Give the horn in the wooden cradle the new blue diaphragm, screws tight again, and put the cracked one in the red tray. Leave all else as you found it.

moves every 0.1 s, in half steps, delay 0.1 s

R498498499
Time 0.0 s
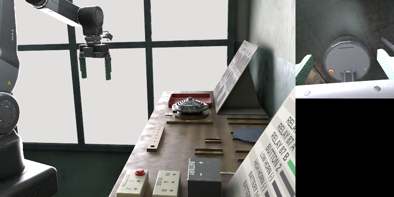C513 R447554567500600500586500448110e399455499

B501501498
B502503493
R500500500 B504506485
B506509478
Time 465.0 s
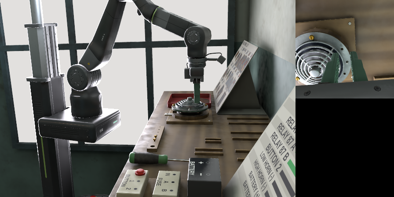C513 R537576539500600500485500401019e477469590

R416512403
R418516404
R420518405
R420522405
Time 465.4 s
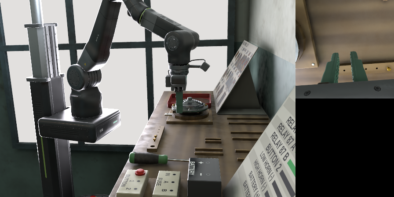C513 R520579517500600500485500401019e472471579

R421522411
R430522425
R444522444
R469516471
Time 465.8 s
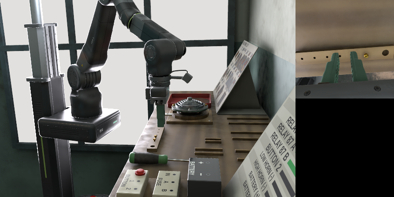C513 R504585500500600500485500401019e468474568

R490508493
hold
R501500503500502500500
hold
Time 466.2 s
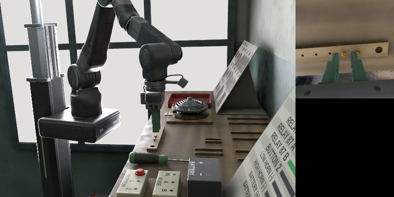C513 R503586498500600500484500401019e468475567

hold
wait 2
R499498504
hold
hold
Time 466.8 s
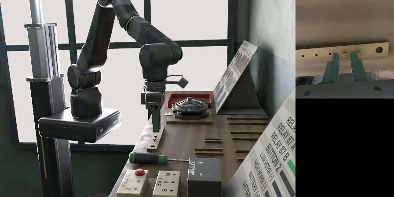C513 R503586499500600500484500401019e468475567

hold
R499510504
R500522507
R500524507
R498518503498500499481
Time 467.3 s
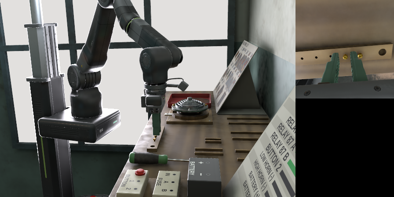C513 R504590499500600500484500401019e470476566

hold
R499500502
hold
hold
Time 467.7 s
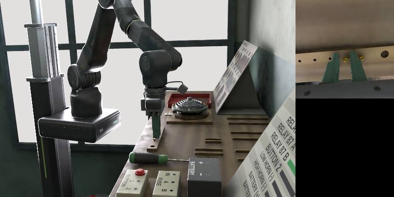C513 R503591499500600499484500401008e470477565

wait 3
R499492502
R499486502
R499482502
R501482503
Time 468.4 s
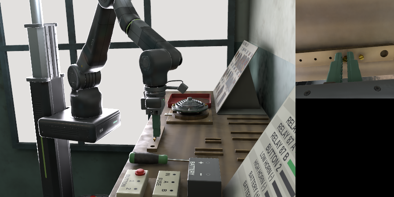C513 R503589499500600499484499401008e469476566

hold
R499496504
hold
hold
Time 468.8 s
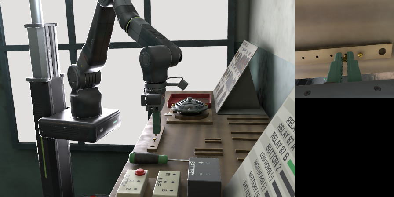C513 R504588499500600499484499401008e469475567

R499488502
R504478508500502500500
R529470532500520500500
R554464559500542500500
R571462581500554500500
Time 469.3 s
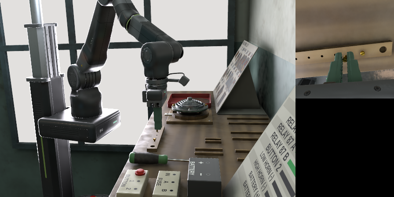C513 R508583504500600499473499404008e469472572

R577464590500558500500
R579468594501558498500
R579472594501560498500
R579484594503562499500
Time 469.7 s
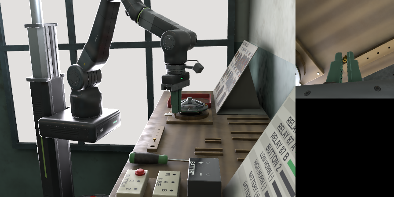C513 R525576523500600499434499425008e473469585

R578498591501562498500
R569506577500552500500
R552508558500538500500
R528508529501522498500
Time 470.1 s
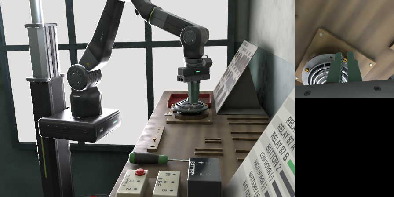C513 R541575541499600499409499458008e480470592

R507508507
hold
R497500501
hold
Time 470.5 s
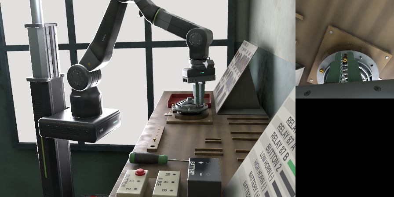C513 R544577543500600500407500464008e481470592

hold
hold
hold
R497500501
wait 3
R501502503
R501506506
R500508507
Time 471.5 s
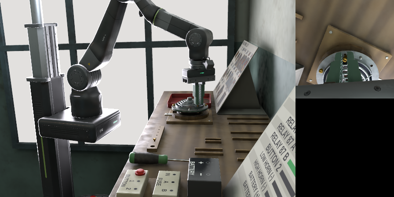C513 R544578544500600500407500464008e481471592

R499508504
R499506502
hold
R499502502
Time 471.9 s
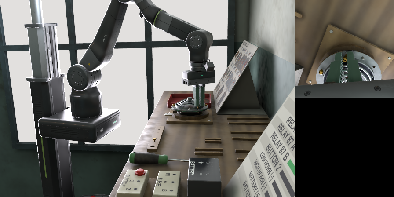C513 R544579544500600500407500464008e482471592

hold
hold
R497500501
R497502501
R499502502
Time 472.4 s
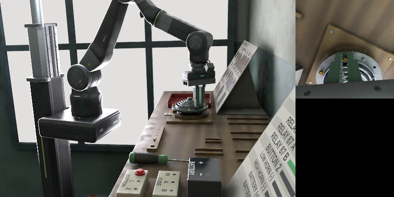C513 R544580544500600500407500464008e482471592

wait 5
R499500502
hold
R499502502
hold
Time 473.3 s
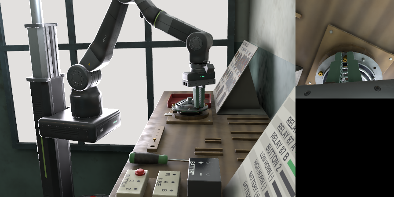C513 R544581544500600500407500464008e482471592

R499502502
R500502500
R500502500
hold
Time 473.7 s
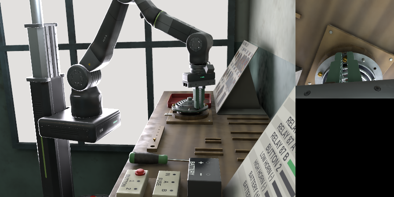C513 R544581544500600500407500464008e483472592

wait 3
R499500502
R499502502500500500515
R499502502500500500511
hold
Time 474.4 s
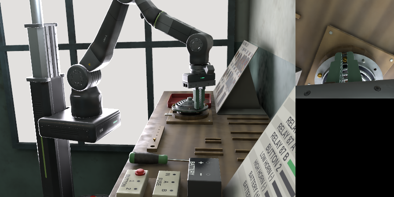C513 R544582544499600500407499464008e483472592

hold
hold
hold
R497498501
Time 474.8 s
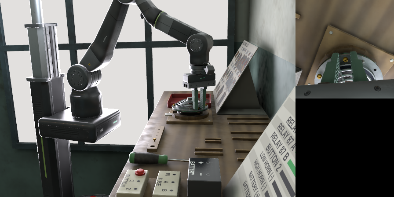C513 R544582544500600500407500464019e483472592

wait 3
R499480502
R495466497500498500500
R473472472500482500500
R451484441500464500500
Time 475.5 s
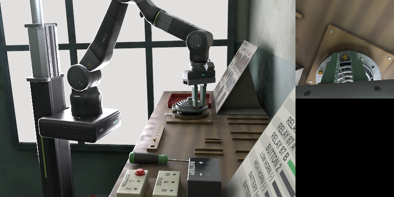C513 R543577543500600500408500461019e480470591

R434492423500456500500
R429496417500452500500
R426504414500450500500
R423512415500450500500
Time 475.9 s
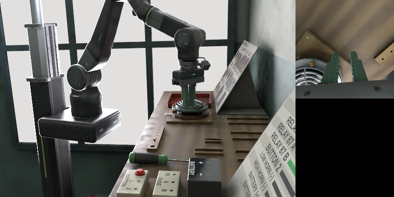C513 R529576526500600500426500432019e474470583

R423514415499450502500
R425516412497450501500
R427520413498450499500
R430524418500450500500
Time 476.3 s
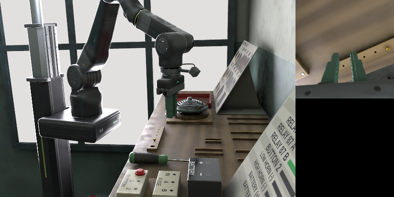C513 R512580506500600500457500410019e470473571

R442522433499458502500
R455520452497470501500
R474514477
R492510497499496502500
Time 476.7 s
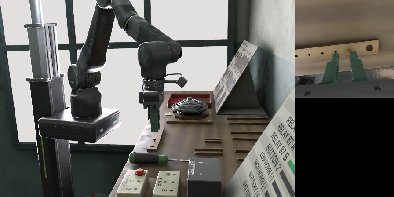C513 R501585492501600500484500401019e467477563

hold
R501500503500500500500
hold
hold
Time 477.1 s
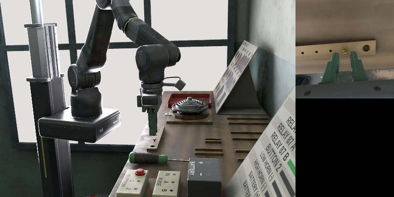C513 R500586492500600500484500401019e468477563

hold
hold
R501498503
R501498506
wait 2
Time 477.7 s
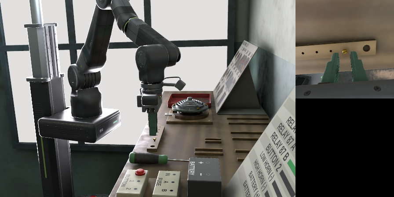C513 R501586493500600500484500401019e468477563

hold
R496508502
R493518503
R496520502
R501516503498500499481
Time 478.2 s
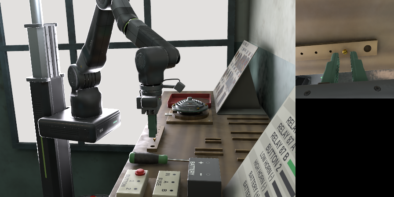C513 R500589493500600500484500401019e468478562

hold
R501500503
hold
hold
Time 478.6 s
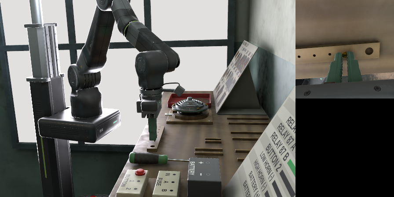C513 R500591493500600499484500401008e469479562

hold
R499492502
R499488502
R499484502
R499482502
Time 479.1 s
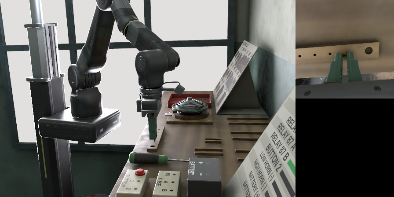C513 R500590493500600499484500401008e468478562

hold
hold
hold
R501488503
